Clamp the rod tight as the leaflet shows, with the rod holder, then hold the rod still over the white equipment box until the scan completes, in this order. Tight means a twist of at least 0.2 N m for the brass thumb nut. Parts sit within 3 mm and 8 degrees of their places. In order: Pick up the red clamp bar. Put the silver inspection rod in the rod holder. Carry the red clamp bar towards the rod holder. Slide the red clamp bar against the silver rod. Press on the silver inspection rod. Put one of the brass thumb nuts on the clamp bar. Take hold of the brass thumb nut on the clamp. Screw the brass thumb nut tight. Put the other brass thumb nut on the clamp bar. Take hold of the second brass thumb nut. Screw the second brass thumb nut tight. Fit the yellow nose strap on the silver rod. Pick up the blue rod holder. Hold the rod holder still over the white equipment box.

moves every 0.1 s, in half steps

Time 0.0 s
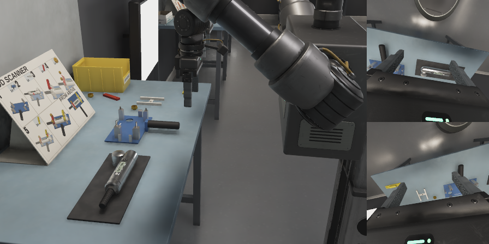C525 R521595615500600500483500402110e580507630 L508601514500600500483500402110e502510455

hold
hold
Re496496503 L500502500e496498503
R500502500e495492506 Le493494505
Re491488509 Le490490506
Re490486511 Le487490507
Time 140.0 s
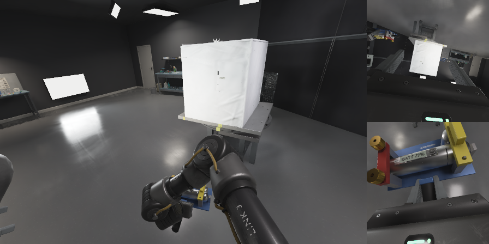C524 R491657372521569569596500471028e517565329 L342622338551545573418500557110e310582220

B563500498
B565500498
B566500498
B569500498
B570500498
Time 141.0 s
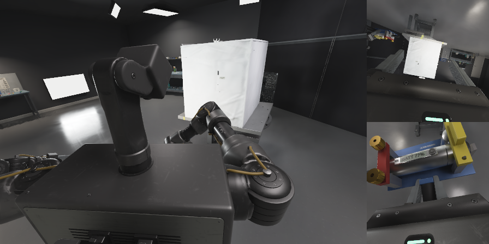C524 R500657447522570568595500469028e526565402 L351622415552545572419500558110e316582297

B576500498
B576500498
B578500497
B577500497
B577500497
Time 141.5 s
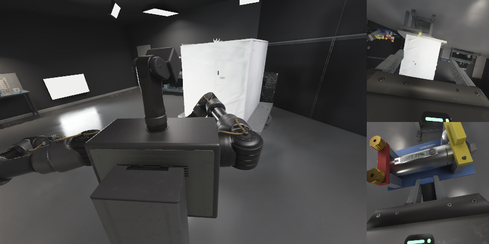C524 R505657484523569568595500468028e531565443 L355622453553545572419500559110e321582339

B577500498
B577500498
B576500498
B577499497
B576499497
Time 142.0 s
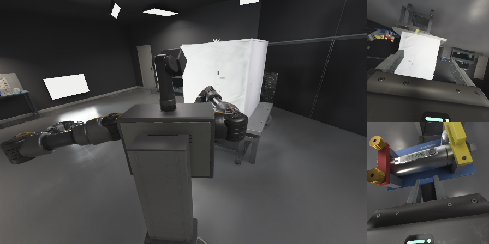C524 R512657528524569568594500467028e536565484 L362622500553545571420500560110e325582382

B574500499
B574500500
B573500498
B570500497
B570500498
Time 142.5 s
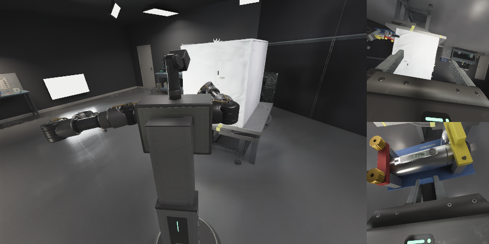C524 R518657567524570568594500467028e542565522 L367622539554545571420500560110e330582422

B567500498
B565500498
B563500498
B561500498
B559500498
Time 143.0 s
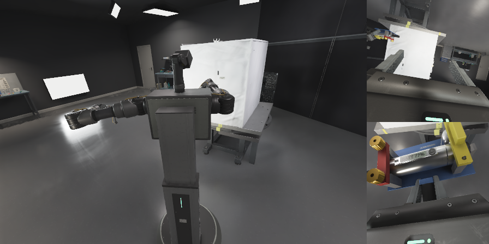C524 R522657598524570568594500466028e547565557 L372622571554545571421500561110e335582458

B557500498
B555500498
B551500498
B549500498
B546500499
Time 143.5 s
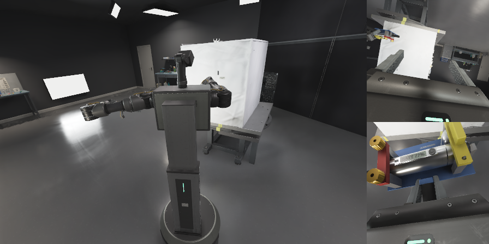C524 R528657629525570567594500466028e551565585 L377622603555545570421500561110e338582487

B543500499
B540500499
B538500499
B534500499
B531500499
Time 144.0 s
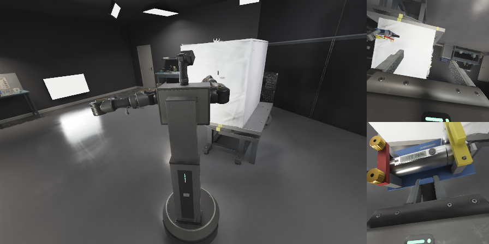C524 R531657649525570567594500465028e555565606 L380622624555546570421500562110e341582509

B528500499
B524500499
B521500499
B518500500
B515500500
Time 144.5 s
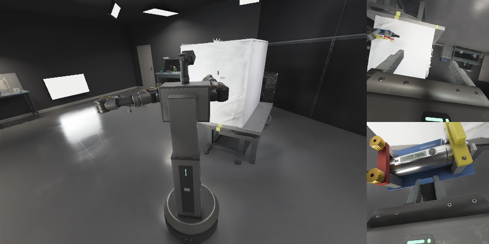C524 R533657661525570567594500465028e557565618 L382622636555546570421500562110e343582522

B511500500
B507500500
hold
hold
R498492494
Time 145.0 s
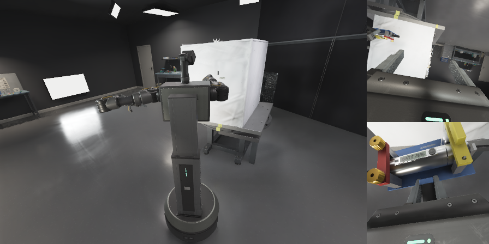C524 R534657663525570567594500465028e558565621 L383622638555545570421500562110e344582526

R500488496 L500494496
R500478498e500480500 L500484498e500484500
R500462500e500464500 L500468498e498466500
R500448498e498450500 L500454498e500454500
R500438496e498444498 L500444496e500452500
